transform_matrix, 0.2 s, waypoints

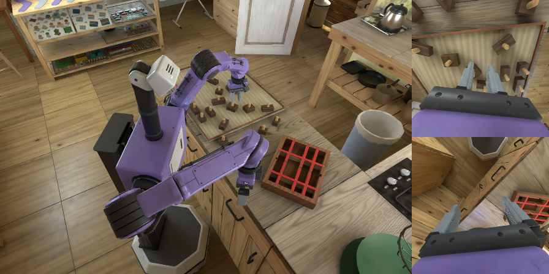R 392 -160 337, 0 0 -100, 0 100 0, 94. L 331 483 159, 1 0 -100, -93 -38 -1, 30. Base. Camera 344 -596 1067, -11 65 -75, 99 16 0
right matrix: -1.000 0.000 0.000 0.392 0.000 1.000 0.001 -0.160 0.000 0.001 -1.000 0.337; gripper: 0.094
left matrix: 0.376 -0.927 0.009 0.331 -0.927 -0.376 -0.002 0.483 0.005 -0.008 -1.000 0.159; gripper: 0.030
base: 0.000 0.000 0.000

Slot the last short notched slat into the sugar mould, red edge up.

right matrix: -1.000 0.000 0.001 0.392 0.000 1.000 0.001 -0.160 -0.001 0.001 -1.000 0.337
left matrix: 0.416 -0.909 0.001 0.273 -0.909 -0.416 0.003 0.511 -0.002 -0.002 -1.000 0.158
